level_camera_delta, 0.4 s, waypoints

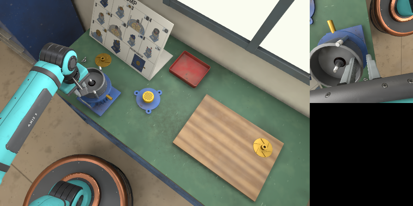R -274 765 351, 0 100 0, -59 0 -81, 24. Camera 922, 2 93 37, 100 -2 0

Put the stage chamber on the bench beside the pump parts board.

R500498500501500499476
